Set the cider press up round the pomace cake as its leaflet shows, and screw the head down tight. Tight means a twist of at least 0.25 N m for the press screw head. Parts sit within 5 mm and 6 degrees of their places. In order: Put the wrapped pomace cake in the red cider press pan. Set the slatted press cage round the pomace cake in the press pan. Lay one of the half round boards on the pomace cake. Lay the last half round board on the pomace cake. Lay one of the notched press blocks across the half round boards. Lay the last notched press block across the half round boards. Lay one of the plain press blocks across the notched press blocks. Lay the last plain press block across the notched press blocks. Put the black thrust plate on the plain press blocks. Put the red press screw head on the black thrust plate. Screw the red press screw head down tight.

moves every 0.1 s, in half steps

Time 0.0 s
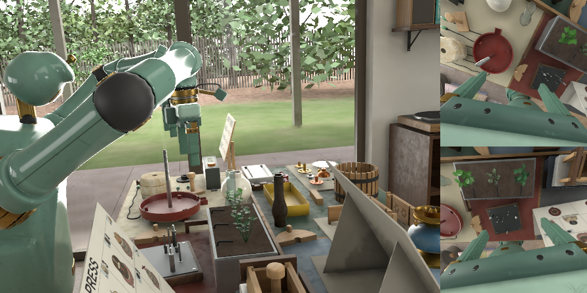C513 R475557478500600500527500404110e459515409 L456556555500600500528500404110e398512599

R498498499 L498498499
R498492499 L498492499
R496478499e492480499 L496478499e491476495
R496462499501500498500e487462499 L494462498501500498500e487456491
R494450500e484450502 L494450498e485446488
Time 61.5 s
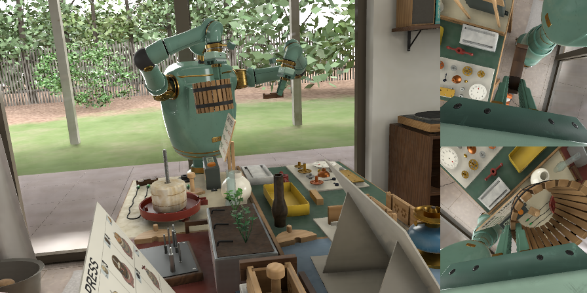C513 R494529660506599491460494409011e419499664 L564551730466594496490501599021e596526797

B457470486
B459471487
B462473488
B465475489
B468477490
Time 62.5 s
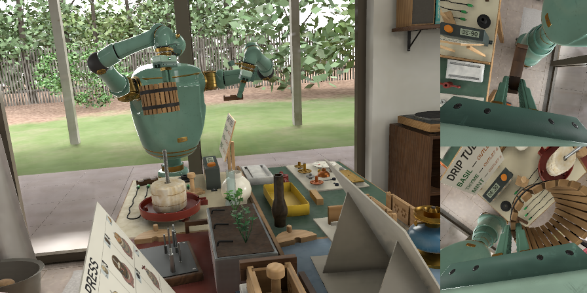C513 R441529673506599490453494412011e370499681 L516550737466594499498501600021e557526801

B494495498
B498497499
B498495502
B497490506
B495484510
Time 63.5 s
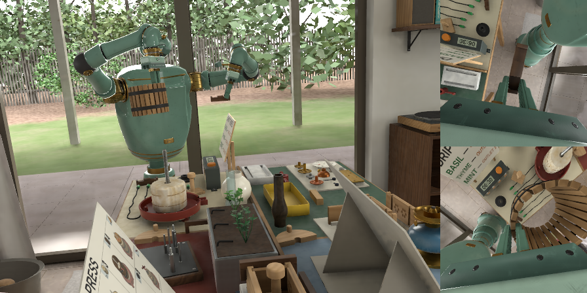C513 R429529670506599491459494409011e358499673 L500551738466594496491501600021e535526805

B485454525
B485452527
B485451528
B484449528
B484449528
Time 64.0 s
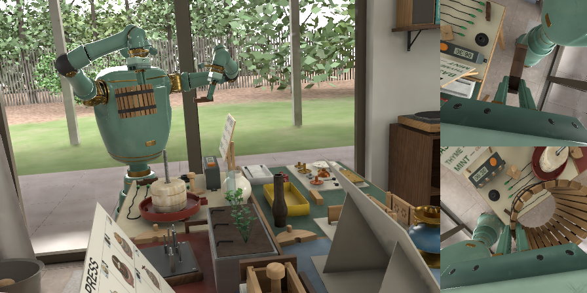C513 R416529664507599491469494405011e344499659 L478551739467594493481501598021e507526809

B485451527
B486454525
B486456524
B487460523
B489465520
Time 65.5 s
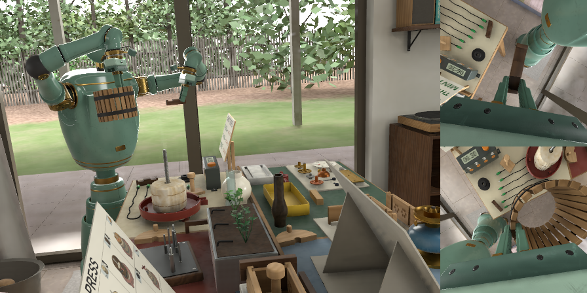C513 R397529651508599493484494401011e328499635 L447550736468594488465501594021e464526810

B501483514
B501479516
B500476519
B500473522
B501469524
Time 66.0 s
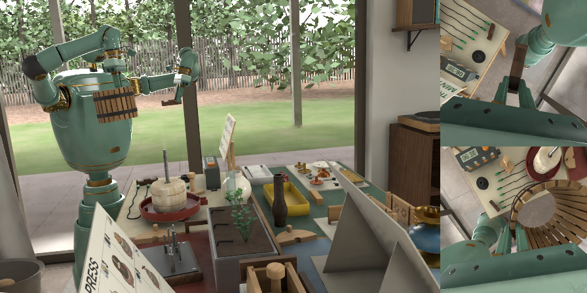C513 R397529646509599493491494401011e329499625 L442550733469594485459501591021e454526808

B501466526
B501464528
B501461530
B501458533
B501455535
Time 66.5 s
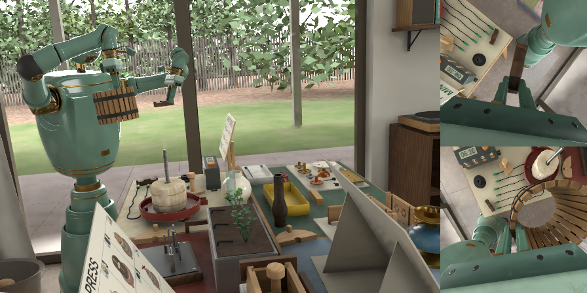C513 R398529636510599494502494400011e333499608 L432550728471594482449501586021e436526804

B501453537
B502450539
B502448540
B502446541
B502445543
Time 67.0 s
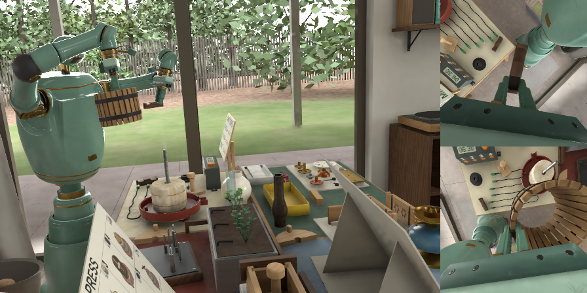C513 R401529624510599496517494402011e340499586 L421550720474594478437501577021e413526795

B502443545
B502441546
B503440547
B503439548
B502437548
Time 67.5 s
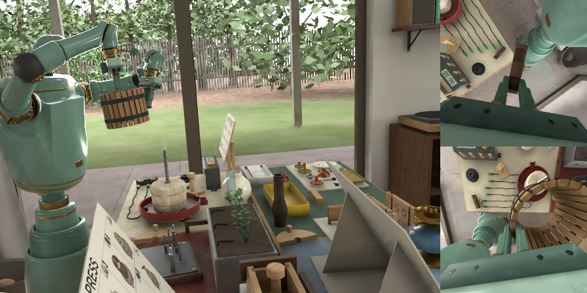C513 R406529611511599497533494406011e354499562 L410550710478594474425501566021e388526781

B502436549
B503436550
B503436550
B503436550
B503434551
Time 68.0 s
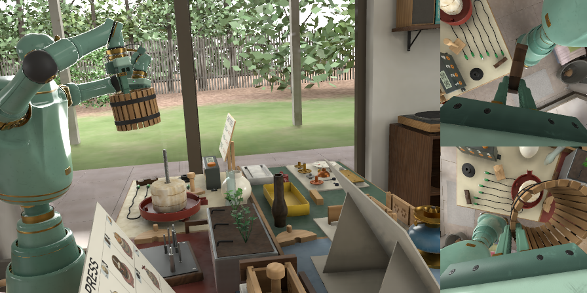C513 R416529596511599500552494415011e373499539 L399551693484594470413501549021e364526761

B503434551
B503435551
B503436551
B503436550
B503436549
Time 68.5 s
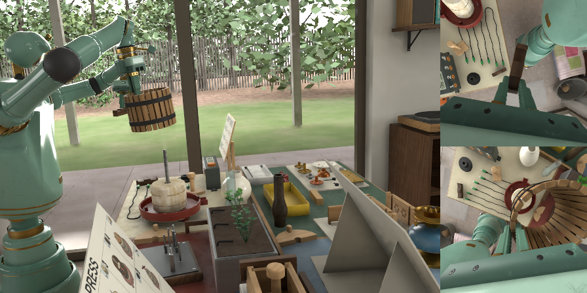C513 R426529586511599502566494425011e396499520 L392551678489594468406501533021e345526736

B503438548
B502439548
B502440547
B503441546
B502442545
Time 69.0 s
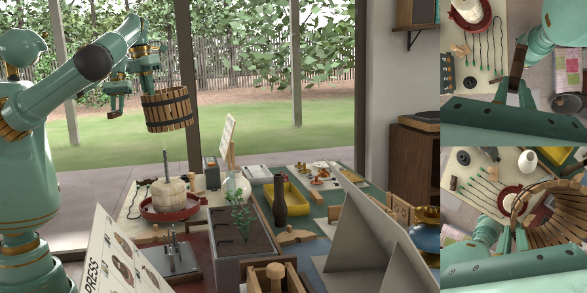C513 R440529576511599504580494440011e421499507 L388550660496594466401501513021e331526709

B502445543
B502447541
B502449540
B502451539
B501453536
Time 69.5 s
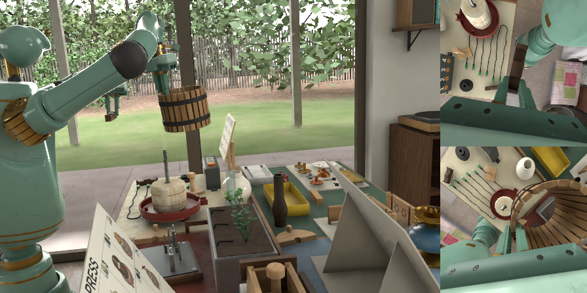C513 R451529571510599506587494452011e444499499 L388550646501594466400501499021e323526685

B501456534
B501458532
B501461530
B501464528
B501467526
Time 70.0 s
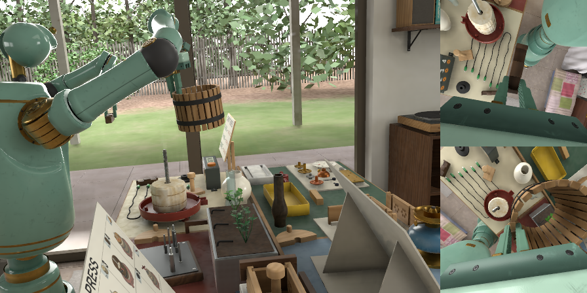C513 R462529567509599507593494464011e463499496 L389550633506594467401501485021e320526665

B501470524
B500473521
B500476518
B501479516
B500483514
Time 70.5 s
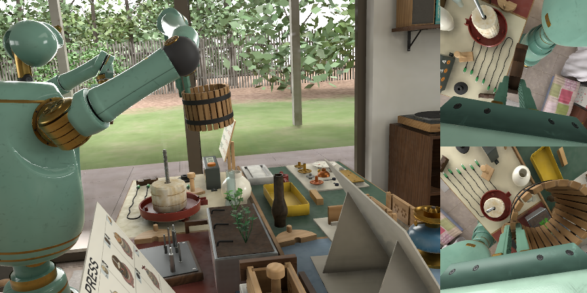C513 R468529565508599508596494472011e475499495 L391550626508594467403501477021e320526653

B500486511
B500489508
B500493506
B500496503
hold
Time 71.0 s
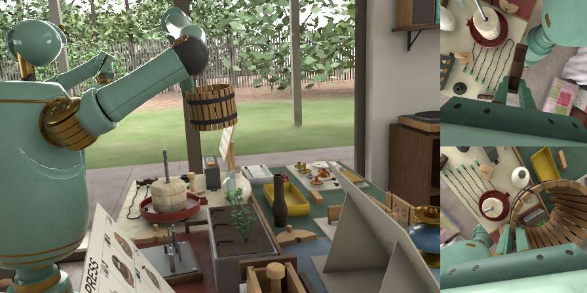C513 R471529565508599508596494474011e479499495 L391550623509594467403501475021e319526648

hold
hold
R482496512498500499500
R464496527
R444494540497502501500
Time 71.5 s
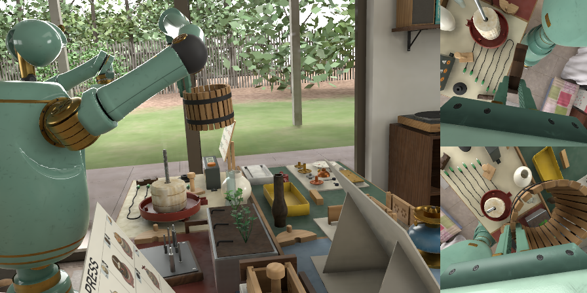C513 R467529568508599507597494474011e478498498 L392550623509594467403500475021e320526648

R431494551497502503500
R425496555497500503500
R427500556497500501500
R428508554497502503500
R431518551497502503500e473508565
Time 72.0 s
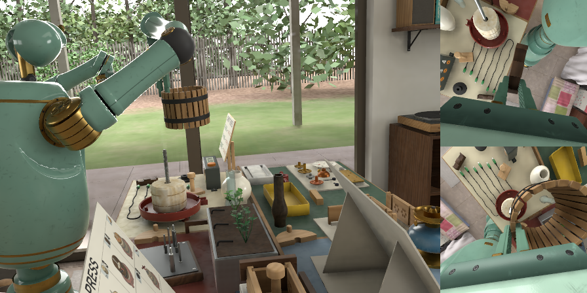C513 R448529583503600503596498473011e469492515 L391550624509594467403501475021e320526648

R451540537497502503500e489526550
R473560520e504534527
R489560506497500501500e510530513
R498544499
R499520497
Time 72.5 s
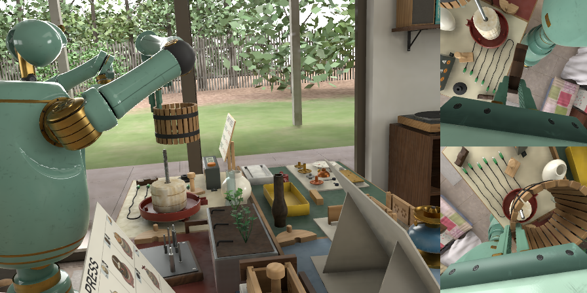C513 R440543589500600501596500472011e470500524 L392550624509594467403501475021e319526648

R499504497
hold
hold
hold
hold
R477500487
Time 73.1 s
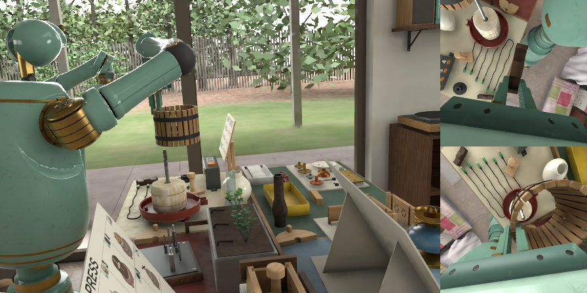C513 R440544589500600501596500472011e470501524 L391551624509594467403501475021e319526648

R456502476
R445504475498500499500
R447512475
R466544483
R488578493
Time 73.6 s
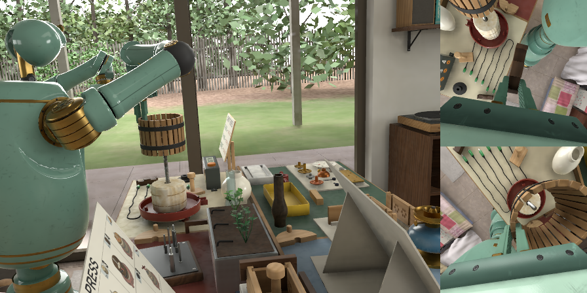C513 R428550584500600501596500472011e470500524 L391550624509594467403501475021e319526648

R500594496
R501594496e520564514
R499582497
R499566497
R501548498
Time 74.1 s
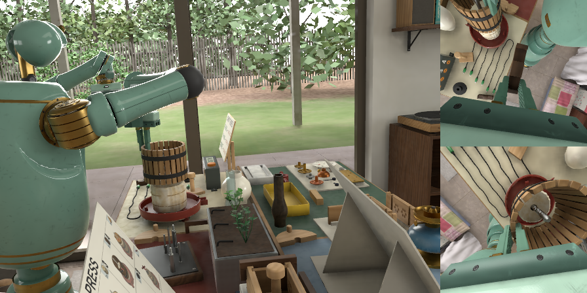C513 R428573584500600501596501472011e474516527 L391550624509594467403501475021e319526648

R501536498
R499540497
R499554497
R500562500
R500564500
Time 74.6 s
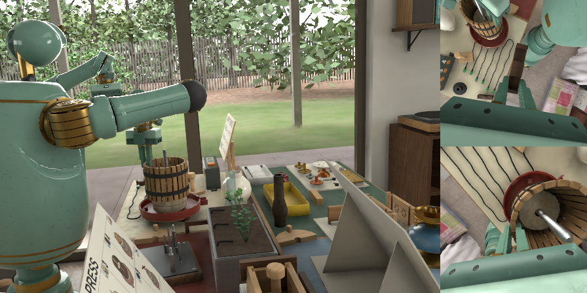C513 R428588584500600500596501473011e475526528 L391551624509594467403501475021e319526648

R500556500
R503542499
R501530498
R500522500e499524502
R498510499e500518500
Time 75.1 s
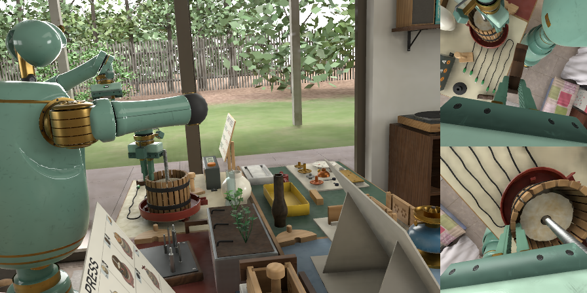C513 R428600584500600500596500472011e475535529 L391551624509594467403501475021e320526648

Re500504500
hold
hold
R499496502
R501494503
R500496504
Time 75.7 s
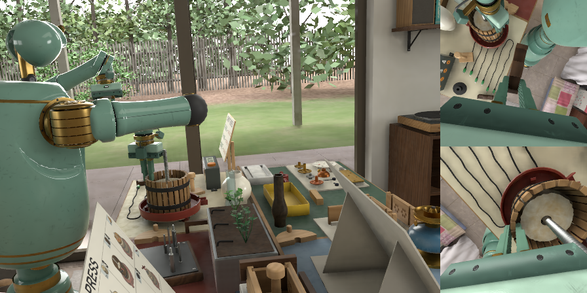C513 R428600584500600500596500472011e475536529 L391551624509594467403501475021e320526648

R501500503
hold
hold
R500498500
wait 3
R500500500502498501521
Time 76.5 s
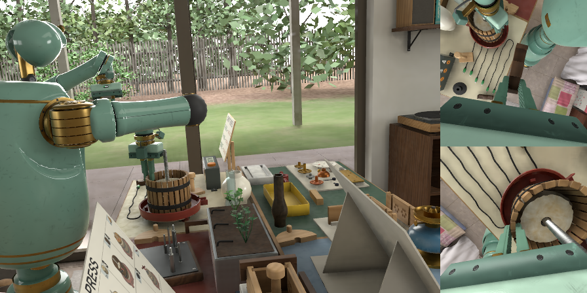C513 R429600585500600500596500472011e475536530 L391550624509594467403501475021e319526648

hold
hold
R499500497
R499488497
R498464499
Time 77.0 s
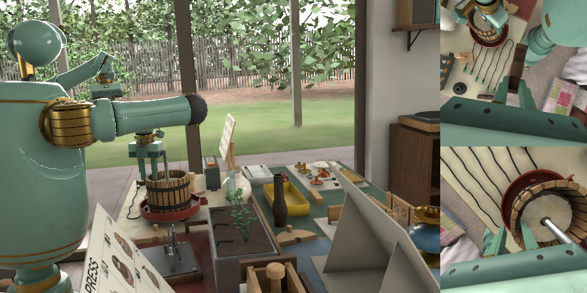C513 R429599585500600501596500473032e475535529 L391551624509594467403501475021e319526648

R498438499
R501414498
R501400498
R503396499
R502398494
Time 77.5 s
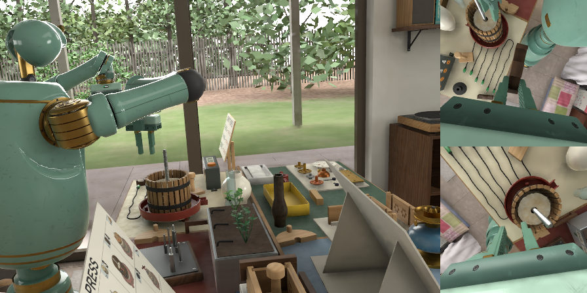C513 R429574584500600501596500473032e474519528 L391551624509594467403501475021e319526648

R502400488
R507420464497496501500
R515454427497490501500
R520482403500486500508
R521496395500486500500e536506413
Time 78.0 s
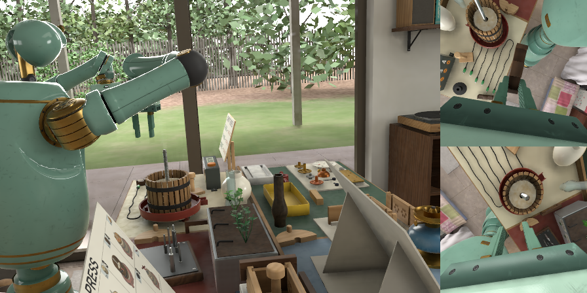C513 R432559571500600501598501479037e478507514 L391551624509594467403501475021e319526648

R519506394498486499500e534518412
R516518397498484499500e530526411
R515538405497484501500e523534417
R515562418497484501500e521550429
R510582440498486499500
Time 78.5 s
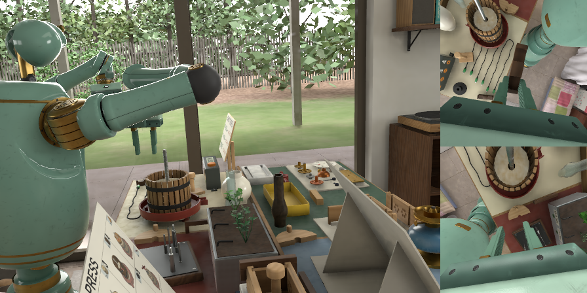C513 R437570543500600501600501495040e485516490 L391550623509594467403501475021e319526648

R509596461498488499500
R508600479498490499500
R504604491498490499500
R501602498500492500500
R502598501500492500500
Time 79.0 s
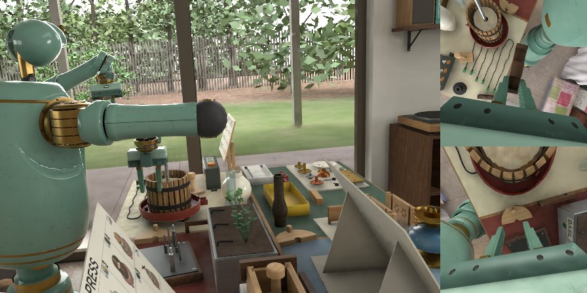C513 R439598539499600500600501504040e488536486 L391550624509594467403501475021e319526648

R502584501500492500500
R502566501
R503540499503498499500
R501516498
hold
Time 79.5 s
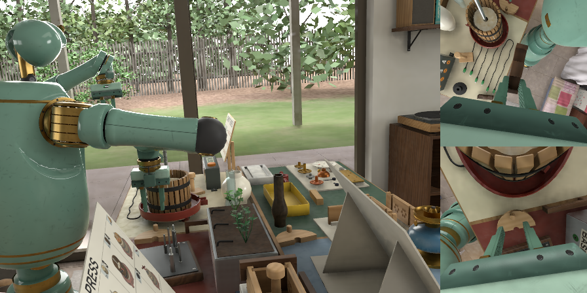C513 R439611539500600500600500507040e487546485 L391550623509594467403501475021e319526648

hold
R497522501
R497546503
R496554500500498500500
R496550499
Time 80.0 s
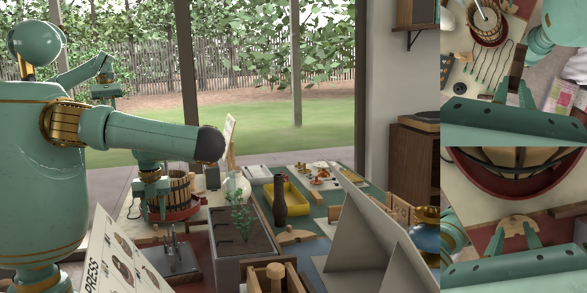C513 R439619539500600500600500508040e486552486 L391550624509594467403501475021e319526648

R498544499
R498536499501500498500
R498520499
hold
hold
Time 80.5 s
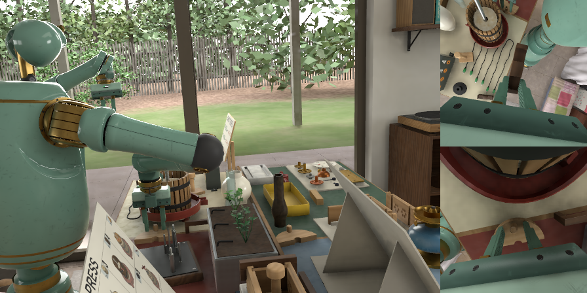C513 R438627539500600500600500508040e484557486 L391550624509594467403501475021e319526648

R501498498500500500460
hold
hold
R498500499
hold
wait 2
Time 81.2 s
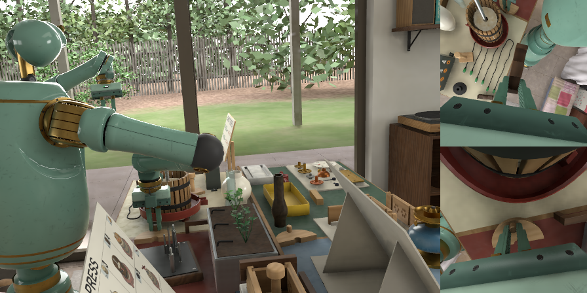C513 R438627539501600500600499508014e484556486 L391550623509594467403501475021e319526648

R500474500
R500446500
R501426503500490500500
R499416502500478500500
R498422499500458500500
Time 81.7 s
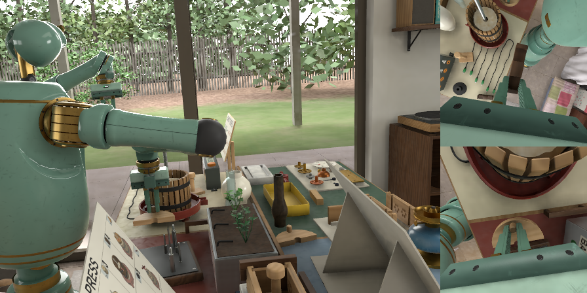C513 R439609540500600501598499520014e486547487 L391550624509594467403501475021e319526648

R498434499498442499500e506470502
R501440498498434499500e504474501
R501442498500432500500
R501442498500434500500
R501444498498434499500
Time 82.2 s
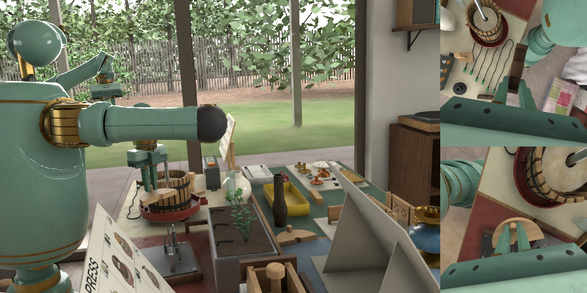C513 R439593539500600501567499574014e488539486 L391550623509594467403501475021e320526648

R500446500498434499500
R501446503500434500500
R500450504500434500500
R502454507500434500500
R505458510500434500500
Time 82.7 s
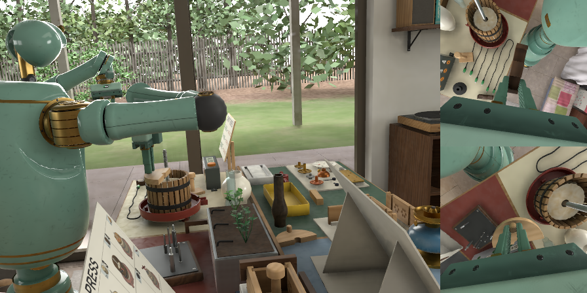C513 R440579541500600501510499600014e488532487 L391550623509594467403501475021e320526648

R506462513500434500500
R505468515500434500500
R507470516500434500500
R510472519500434500500e500510517
R512476520500434500500
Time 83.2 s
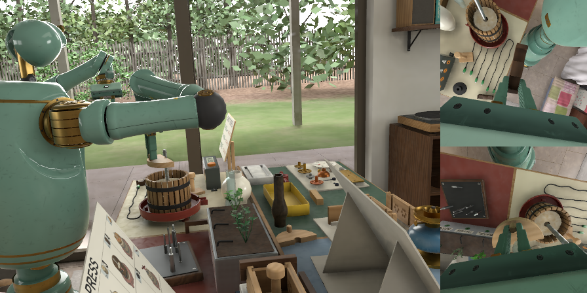C513 R443571546499600500448499586014e488531491 L391550623509594467403501475021e319526648

R513480522501434498500
R513482527501436498500
R513484528500436500500
R514488529500434500500e497498520
R517490528500434500500e499492515
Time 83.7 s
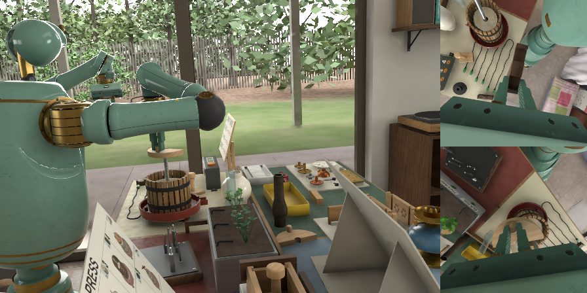C513 R446567553499600499410500544014e487533497 L391550624509594467403501475021e319526648

R514488529503434499500e499492515
R514488529503434499500e498494516
R514488529500438500500e495488518
R512490524500450500500e497494514
R509492516503464499500e499500508
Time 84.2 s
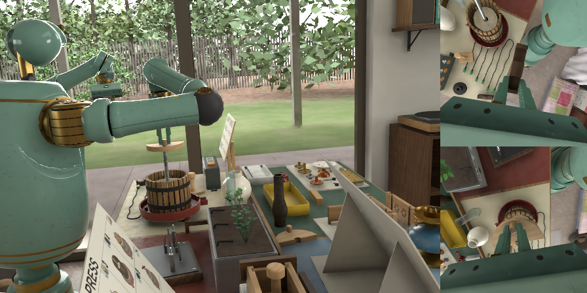C513 R450564562500600499401499484014e486531502 L391550624509594467403501475021e319525648

R506498507500480500500e501500503
R501498503500494500500
R498498499
hold
hold
hold
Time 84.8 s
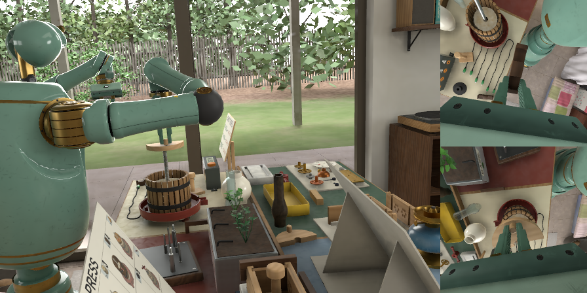C513 R451564563500600500402500479014e486530502 L391550623509594467403501475021e320526648

hold
R500500500
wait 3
R491500518
R486502535
R489508534
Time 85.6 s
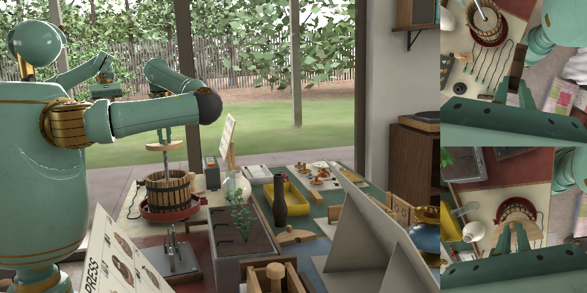C513 R449564567500600499402499479014e485531507 L391550623509594467403501475021e320526648

R493516523
R496526509
R499536502
R500550500500498500500
R500564500
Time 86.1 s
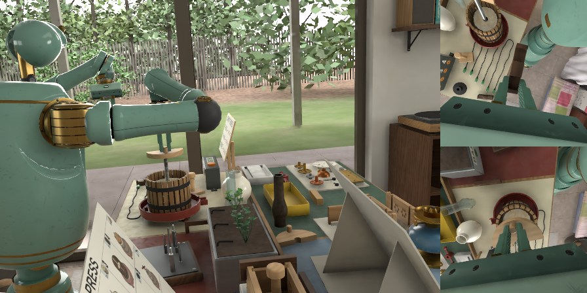C513 R449573570500600499402499479014e484538509 L391550623509594467403501475021e320526648

R499568497
R497566497
R498550499
R498536499
R497528497
